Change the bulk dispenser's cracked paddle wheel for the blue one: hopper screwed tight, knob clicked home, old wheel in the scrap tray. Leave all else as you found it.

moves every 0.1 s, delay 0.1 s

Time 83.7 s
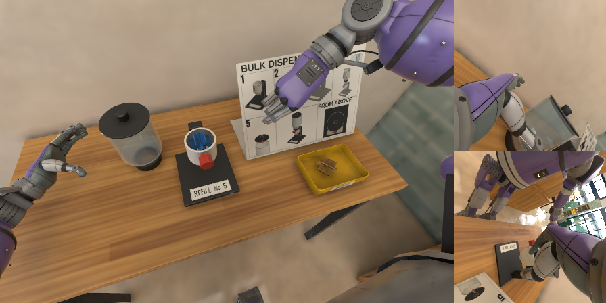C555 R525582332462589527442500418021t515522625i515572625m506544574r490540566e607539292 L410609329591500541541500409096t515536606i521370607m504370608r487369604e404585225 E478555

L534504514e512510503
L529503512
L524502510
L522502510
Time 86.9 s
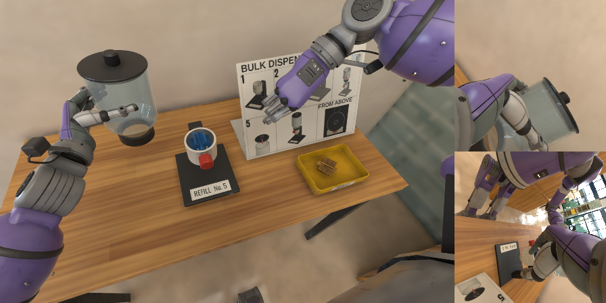C555 R525582332462589527442500418021t515522625i515572625m506544574r490540566e607539292 L440567335553499585585501447096t515519620i521391623m503391624r487390620e412593215 E478555

L530468492501475499500e562529528
L536477491501476499500e565522531
L543488490500477500500e559513531
L549495488500477500500e564507527
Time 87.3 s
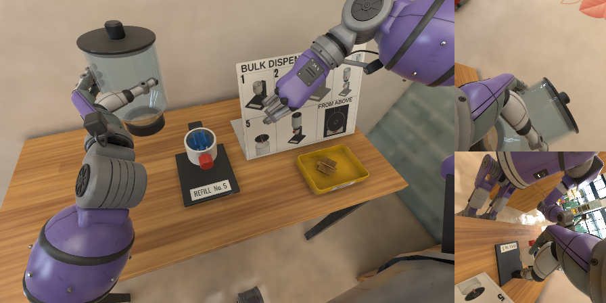C555 R525582332462589527442500418021t515522625i515572625m506544574r490540566e607539291 L453558331519499598598500481096t515519620i521391623m503391624r487390620e438602228 E478555

L552499488500477500500t501465505i499522506m502512502r500506502e563501525
L556501487499477501500e554492532
L557502487499477501500e545484539
L551502489500480501500e539479538
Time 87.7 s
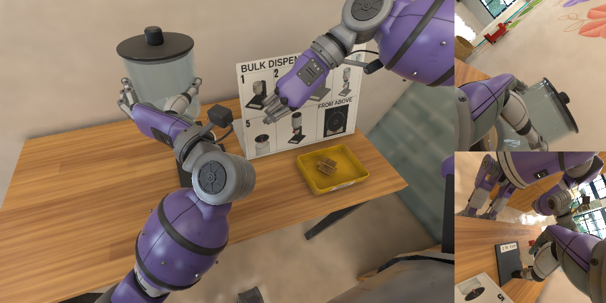C555 R525582332462589527442500418021t515522625i515572625m506544574r490540566e607539292 L474559325483501599599500517096t515518621i521390623m504390624r487390620e461600241 E478555

L532501494501488501500m501513501r501508502e522484525
L512501498e505492513
L502501500500500500500e498498505
hold
